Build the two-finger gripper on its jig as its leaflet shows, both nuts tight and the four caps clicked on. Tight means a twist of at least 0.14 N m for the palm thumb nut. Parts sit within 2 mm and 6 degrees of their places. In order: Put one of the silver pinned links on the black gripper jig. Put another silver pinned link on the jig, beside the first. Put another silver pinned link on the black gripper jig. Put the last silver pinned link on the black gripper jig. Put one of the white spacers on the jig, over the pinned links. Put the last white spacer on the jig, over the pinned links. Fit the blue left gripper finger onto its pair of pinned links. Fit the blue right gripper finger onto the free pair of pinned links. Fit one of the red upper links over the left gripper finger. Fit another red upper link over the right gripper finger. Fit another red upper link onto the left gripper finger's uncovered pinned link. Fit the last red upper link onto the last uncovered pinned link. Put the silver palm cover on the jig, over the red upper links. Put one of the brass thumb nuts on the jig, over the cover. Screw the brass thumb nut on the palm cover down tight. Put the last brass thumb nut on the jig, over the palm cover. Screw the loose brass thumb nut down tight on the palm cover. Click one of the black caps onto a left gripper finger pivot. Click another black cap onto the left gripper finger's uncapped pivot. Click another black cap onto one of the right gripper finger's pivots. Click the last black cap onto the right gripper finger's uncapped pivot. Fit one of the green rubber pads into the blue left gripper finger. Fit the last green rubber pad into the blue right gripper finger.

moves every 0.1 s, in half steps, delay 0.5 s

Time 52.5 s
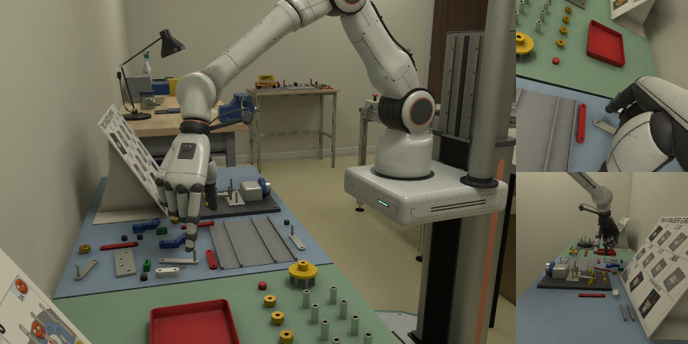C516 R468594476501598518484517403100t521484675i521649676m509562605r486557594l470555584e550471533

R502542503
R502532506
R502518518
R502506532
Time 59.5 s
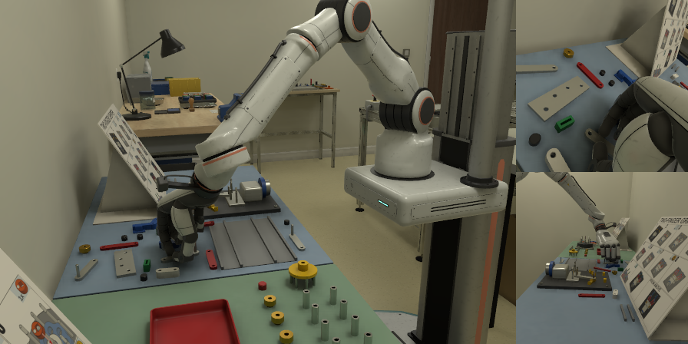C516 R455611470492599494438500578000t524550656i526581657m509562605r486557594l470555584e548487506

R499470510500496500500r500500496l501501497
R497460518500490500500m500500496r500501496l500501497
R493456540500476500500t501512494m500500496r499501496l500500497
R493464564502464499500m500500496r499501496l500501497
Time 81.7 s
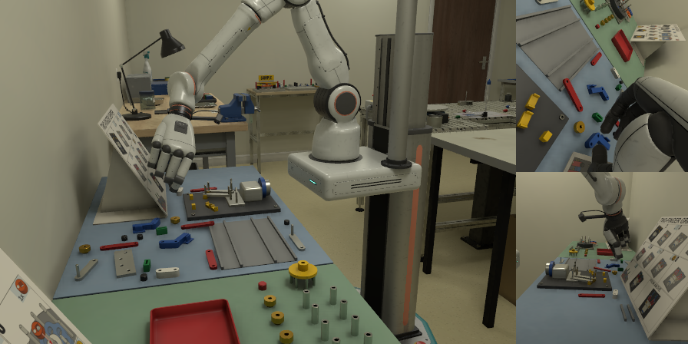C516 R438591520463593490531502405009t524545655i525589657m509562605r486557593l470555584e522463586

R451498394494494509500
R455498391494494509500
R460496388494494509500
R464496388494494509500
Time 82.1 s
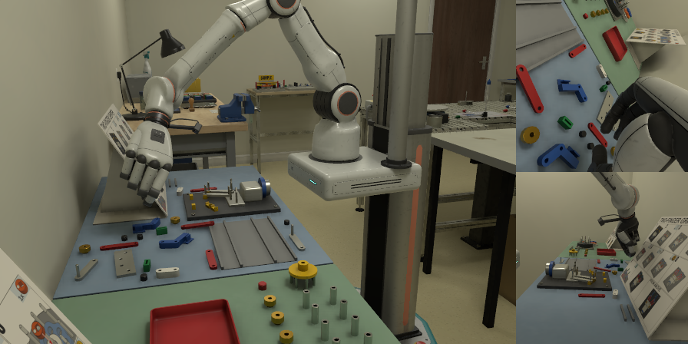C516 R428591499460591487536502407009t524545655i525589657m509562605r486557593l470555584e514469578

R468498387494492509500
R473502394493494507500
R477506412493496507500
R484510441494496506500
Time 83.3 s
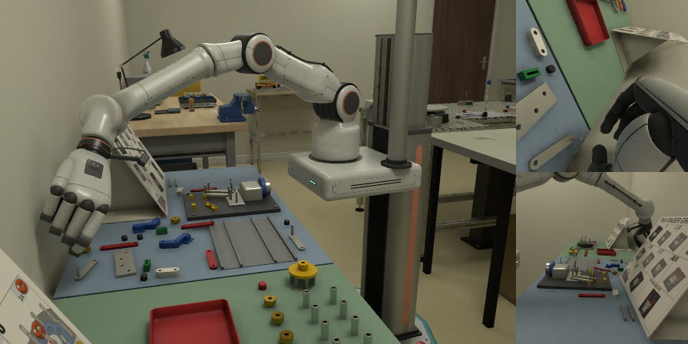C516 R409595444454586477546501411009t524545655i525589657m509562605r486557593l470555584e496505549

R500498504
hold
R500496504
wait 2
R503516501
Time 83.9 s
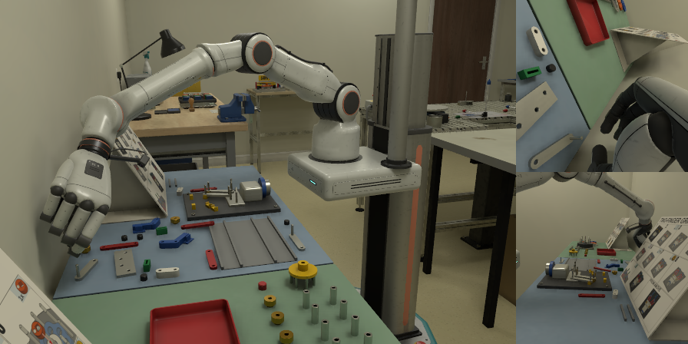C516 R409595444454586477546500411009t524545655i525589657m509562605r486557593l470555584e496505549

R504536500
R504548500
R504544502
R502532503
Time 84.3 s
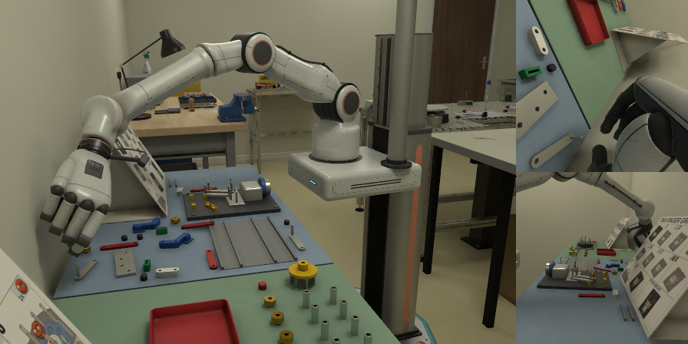C516 R409594444454586477546500411009t524545655i525589657m509562605r486557593l470555584e496505549

R500520504
R499506503
hold
R501498502
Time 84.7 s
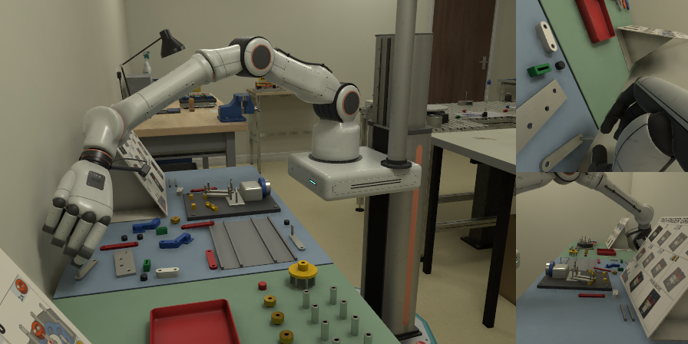C516 R409602444454586477546501411009t524545655i525589657m509562605r486557593l470555584e495508548

hold
Rt501505499i501497499
Rt501507499i501494499
Ri501495500
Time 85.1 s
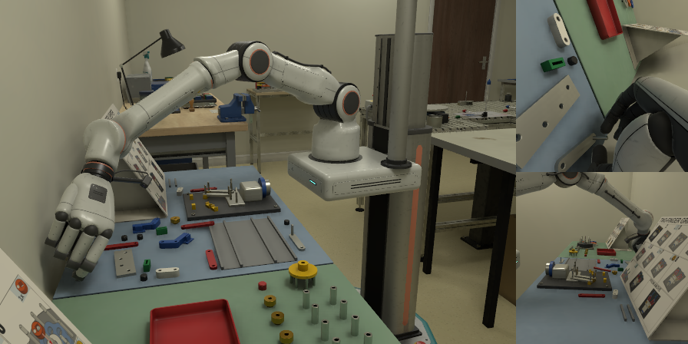C516 R409607444454586477546501411009t524545655i525589657m509562605r486557593l470555584e494510548

Rt500503500i500495500
Ri500495500
Rt499501500i500495500
Rt500503500i501495500
Rt500504500i501495500
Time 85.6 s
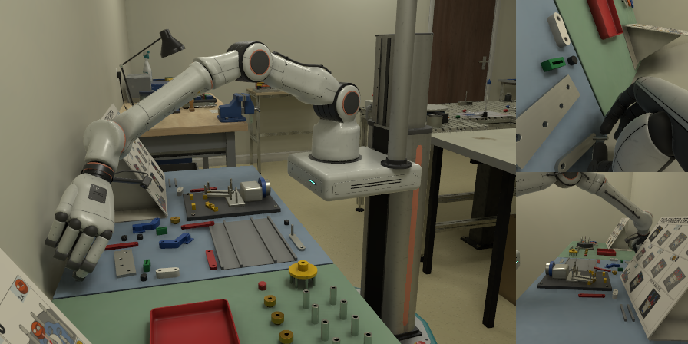C516 R409607444454586477546500411002t525550654i526585656m509562605r486557593l470555584e494510548

Rt500504500i501495500
Rt500501499i500498499
Rt501504497i501495496m500500497r500500497l500501498
Rt501508495i501492494m500499495r500500496l501501496
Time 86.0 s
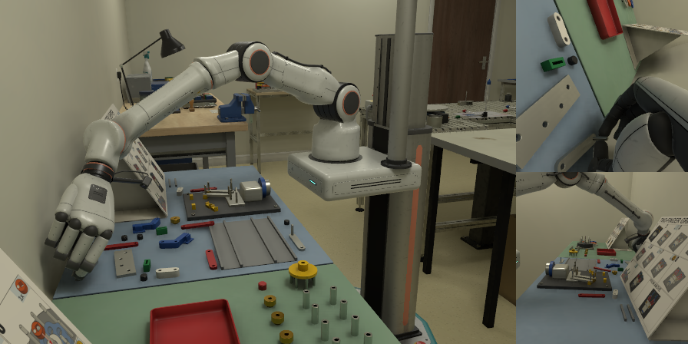C516 R409607444454586477546500411000t524552655i526579657m509562605r486557593l470555584e494510548

R502496503t501509495i501491494r500500496
R502490503t501509496m500500495r500500496l501501496
R501484502m500500496r500500496l501501497
R501480502m500500496r500500496l501501497
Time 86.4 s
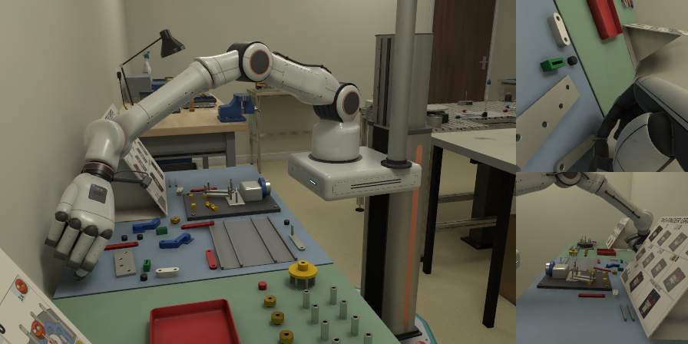C516 R409607444454586477546500411000t524554655i526577657m509562605r486557593l470555584e494510548

R501480502m500500496r500501496l500501497
Rm500500496r499501496l500501497
Rm500500496r499501496l500501497
Ri502491496m500500496r499501496l500501497
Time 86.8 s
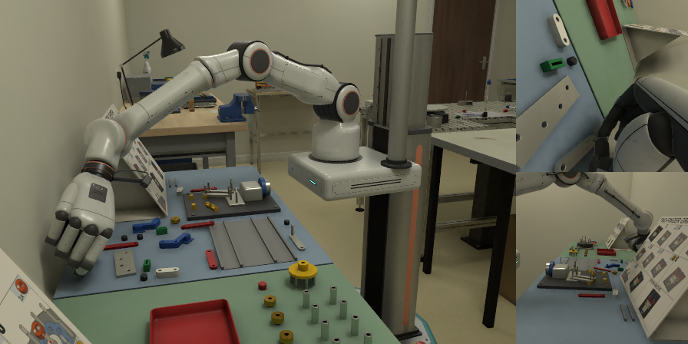C516 R409606444454586477546500411000t524555653i526576656m510562598r486557588l470557579e494509548

hold
R501494502m500501498r500502498l500501498
R504482495498502501500m500502498
R511472484500508500500
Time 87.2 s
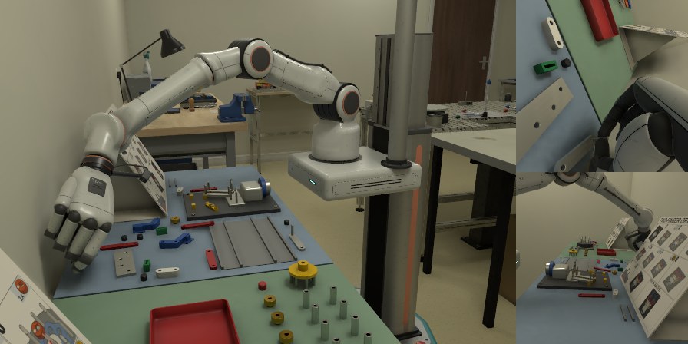C516 R409604444454586477546500411000t524555653i526576656m510562594r486558583l470558575e495508548

R523476457500522500500r499502499
R532486435499534498500
R534494450499536498500
R532496475498534501500
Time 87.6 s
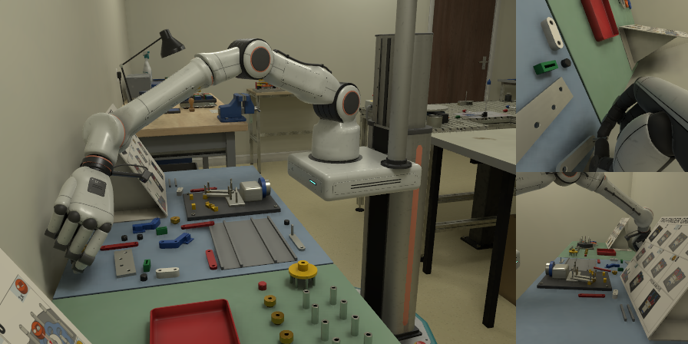C516 R409602443454585477545500411000t524555653i527576656m510563590r486560580l469560572e495508548

R530498491498534501500
R531498492497532499500
R524498501498524501500
R516498514500520500500
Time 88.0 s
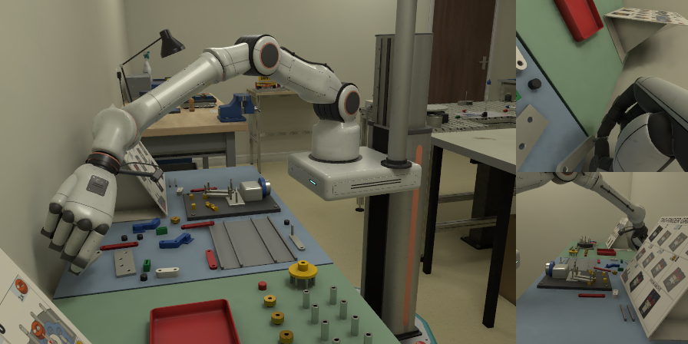C516 R414600434452587485528499404000t524555653i527576656m510564589r485561579l469560572e500506544

R515500519500518500500
R513500520500516500500
R515500519500516500500
R515498519500516500500
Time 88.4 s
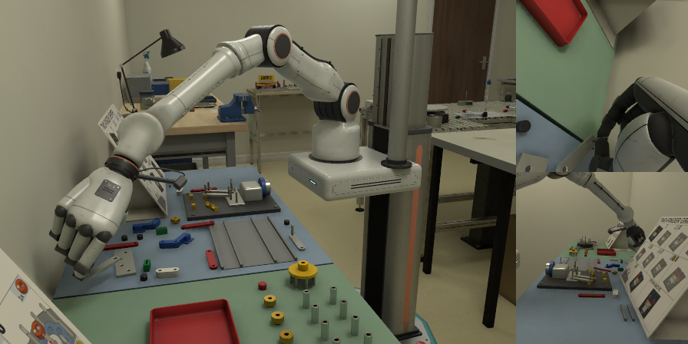C516 R419600432450587497502498400000t524555653i527576656m510564589r485561579l469560572e508499540

R515498519500516500500
R513498520500516500500
R513498520500516500500
R514498522500516500500
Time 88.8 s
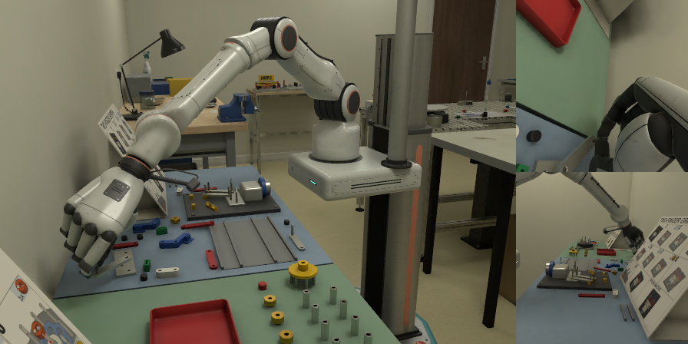C516 R422600436451587502491498400000t524555653i527576656m510564589r485561579l469560572e510496541

R514496522500518500500
R513496520500518500500
R513496520500516500500
R514498526500520500500
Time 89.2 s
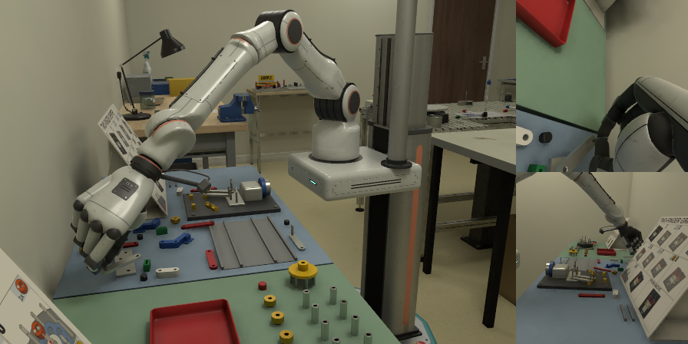C516 R425601441452587508477497403000t524555653i527576656m510564589r485561579l469560572e514492542

R525500539499532498500
R531498549497542499500
R538496559498548501500
R542498566498552501500
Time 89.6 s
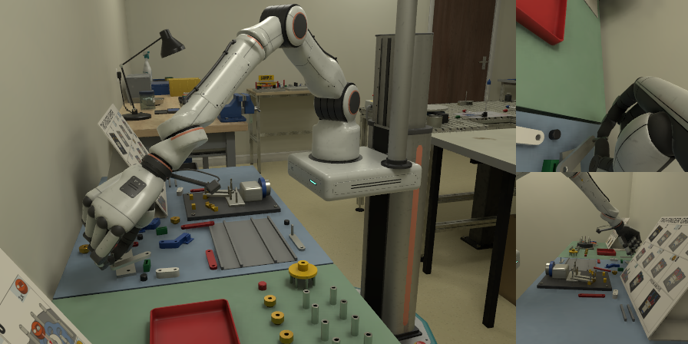C516 R427600445454588513465496406000t524555653i527576656m510564589r485561579l469560572e517488542

R545502571498556501500
R545504571500554500500
R539510561502546499500
R530510547502536499500
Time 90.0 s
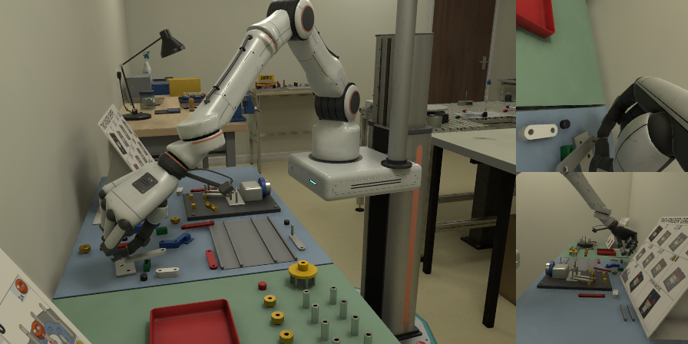C516 R432600454459589522444494418000t524555653i527576656m510564589r485561579l469560572e521485543

R519512530502522499500t503509496
R511512517502512499500
R504514507
R501514502
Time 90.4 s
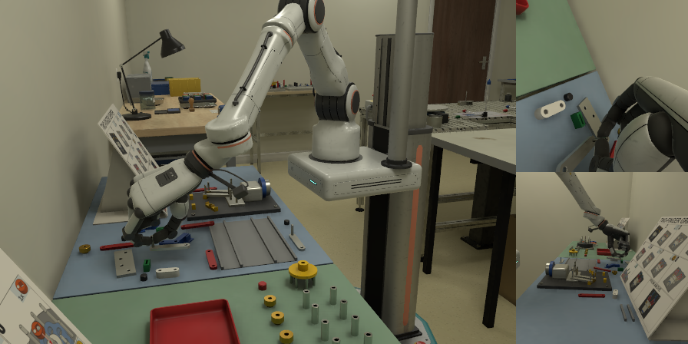C516 R442601470470589533416491446000t524555653i527576656m510564589r485561579l469560572e527481544

R502514503
R502512503502500499500
R502508503
hold
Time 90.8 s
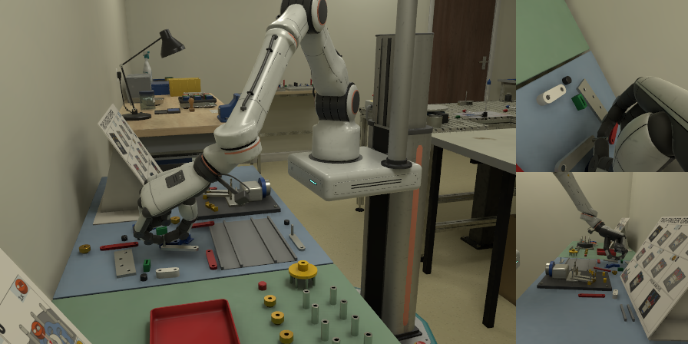C516 R446604476475590536409491459000t525555653i527576656m510564589r485561579l469560572e529481542

hold
Rt501506498i501494497
Rt500501499i500499499
Rt500499500i500501500
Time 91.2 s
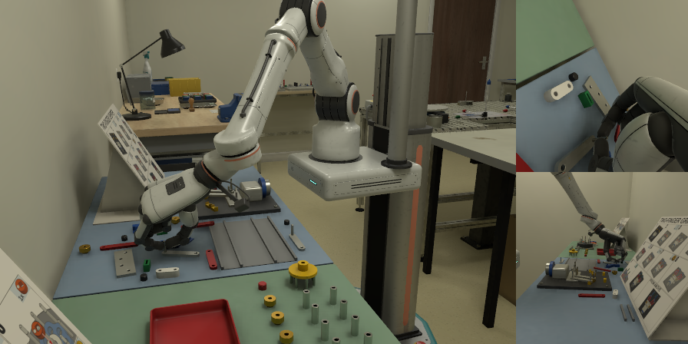C516 R446607476475589537409492459000t525555653i527576656m510564589r485561579l469560572e528483541

Rt500498500i500501500
Rt500498500i500502500
R499498503t501498500i500502500
Rt500493500i499509500m500499504r500499502l500499502
Rt499491501i498510500m499499508r501495505l501496504
Rt499493501m499500510r500499507l500498506
Rt500498501m499500509r500499505l502497505
Rm500499508r500502507l501499507
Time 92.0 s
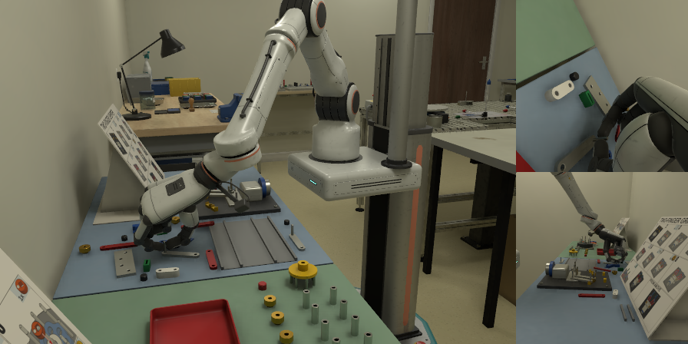C516 R446608476475589538409493459000t525552654i527578656m510564589r485561579l469560572e528483541

Rm500500503l501499506
R501494502m500500503
R501478502m500500503r500499502
R503458501m500500502l501500501
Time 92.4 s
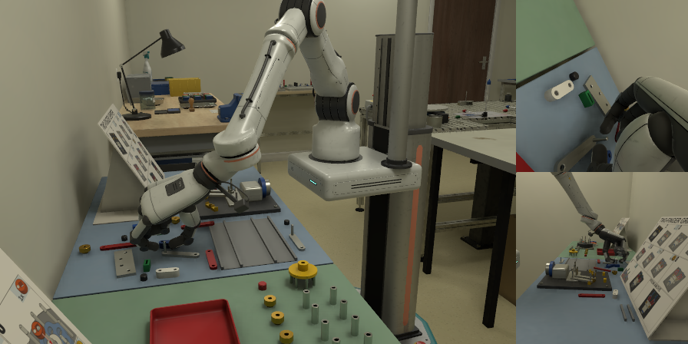C516 R446608476475589538409493459010t524544654i525588656m509563596r486558584l469557576e528483541

R503434501m500500502r500499501
R503424501497494499500r500499502
R503426501491480494500
R501442502485466488500
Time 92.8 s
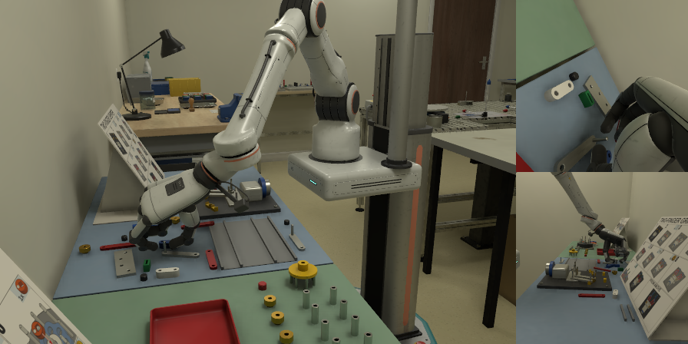C516 R446607476475589538409493459010t525545655i525589656m509563602r486559591l470555583e528483541

R498464501481454481500
R500484500483454480500
R500492500486468485500
R500496500491482489500
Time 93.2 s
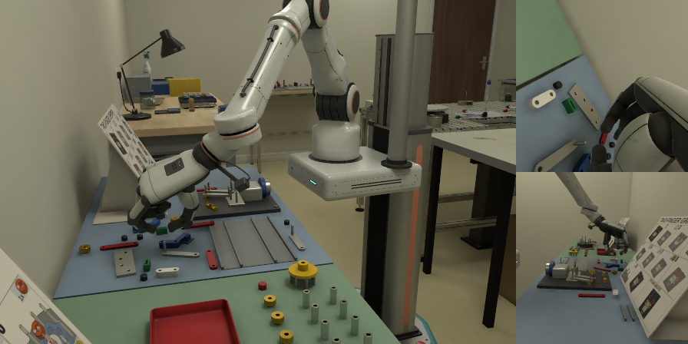C516 R446595475474590536410492457009t525545655i525589656m509562605r486558592l470555584e531477546

R499496503493488493500
R498496501494488494500
R499496503496486493500
R501498502495486492500
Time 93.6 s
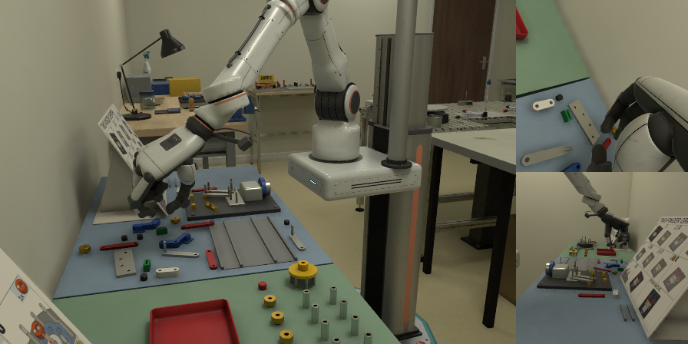C516 R446587473477595518427495432009t525545655i525589656m509562605r486557594l470555584e532468560

R500498500495488492500
R500496500496488493500
R501496502496486493500
R501496502496486493500
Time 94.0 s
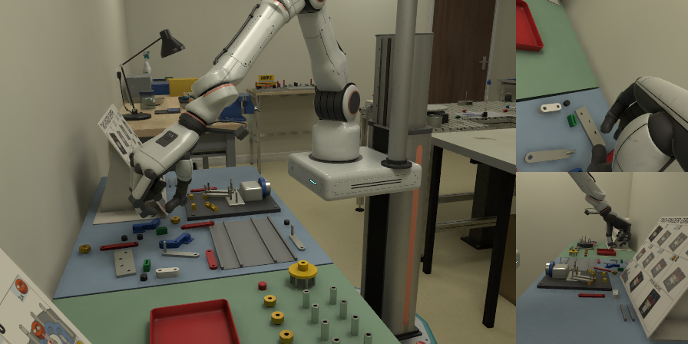C516 R446587472481598511437496423009t525545655i525589656m509562605r486557594l470555584e530467563

R500498500496488493500
R500498500497486492500
R503496501496486490500
R503496501495486492500
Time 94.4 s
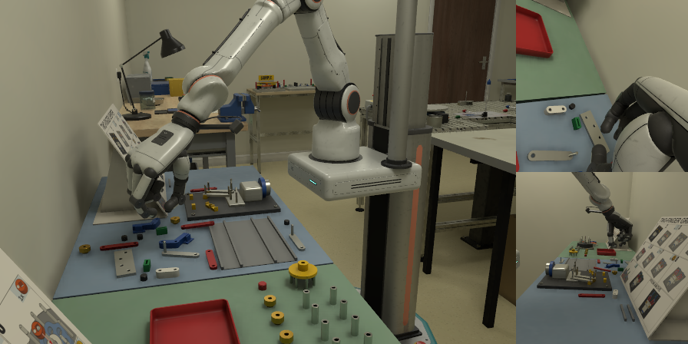C516 R446587472485599507443497418009t525545655i525589656m509562605r486557594l470555584e529467564

R502496499496486493500
R512496500497478488500
R526496500496464479500
R540506503495462477500
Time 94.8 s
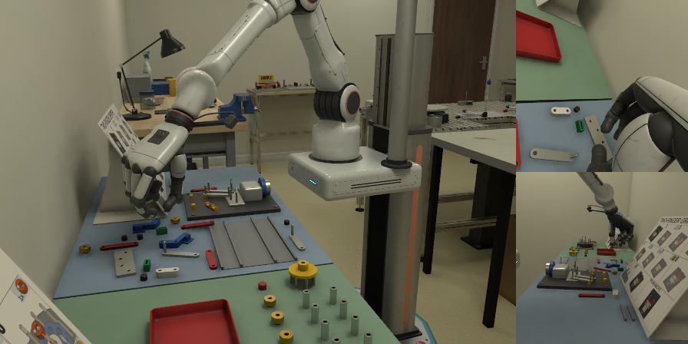C516 R446587471489599503452498412009t525545655i525589656m509562605r486557594l470555584e526468565

R555528505495470482500
R551546505499480487500
R529554505500490493500
R510544505
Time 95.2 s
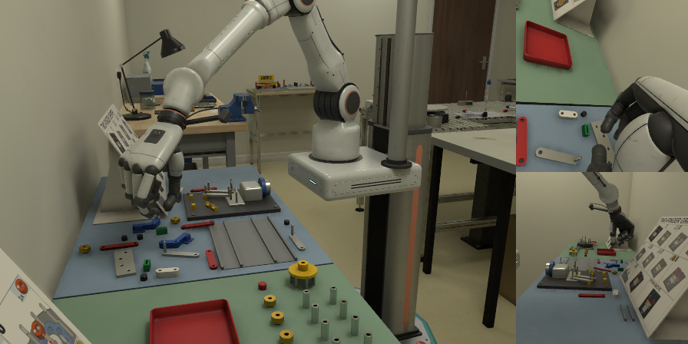C516 R448586470496600500464499407009t525545655i525589656m509562606r486557594l470555584e523469565

R505526504
R502510503
hold
hold
